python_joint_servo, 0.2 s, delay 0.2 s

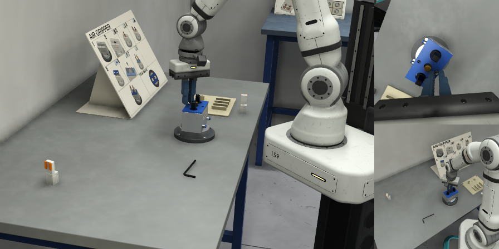R joints 59 14 130 0 37 42, 261 -328 110, 1 0 -100, 98 -19 1, 9. Torso joints 506. Base. Camera 1235 954 681, -56 -74 -37, -80 59 4
arm.servo_j([1.022, 0.237, 2.260, 0.003, 0.637, 0.736])
arm.gripper.move(0.009)
torso.move(0.506)
base.move(0.000, 0.000, 0.000)

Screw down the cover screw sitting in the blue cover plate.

arm.servo_j([1.022, 0.236, 2.259, 0.003, 0.640, 0.736])
arm.gripper.move(0.024)
